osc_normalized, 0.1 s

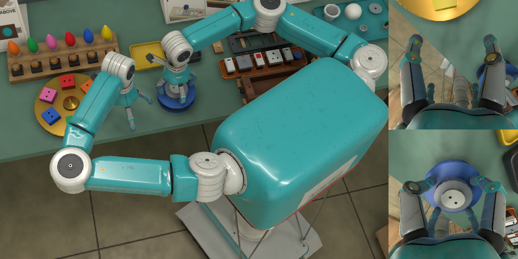R 398 117 58, 0 -1 -100, -28 -96 1, 81, tips 0 -47 123, 48 0 123, 0 47 123, -48 0 123. L 406 294 98, -1 -1 -100, 96 -29 -1, 126, tips 0 73 123, 73 0 123, 0 -73 123, -73 0 123. Base. Camera -216 578 1331, 33 -30 -90, -59 -80 5

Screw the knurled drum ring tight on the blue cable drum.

[0.002, -0.002, 0.000, 0.000, 0.000, -0.005, -0.17, 0.000, 0.008, 0.000, -0.011, 0.000, 0.000, 0.000, -0.008, 0.000, 0.012, 0.000, 0.000, 0.000, 0.000, 0.000, 0.000, 0.000, 0.000, -1.00, 0.000, 0.000, 0.000, 0.000, 0.000, 0.000, 0.000, 0.000, 0.000, 0.000, 0.000, 0.000, 0.000, 0.000, 0.000]
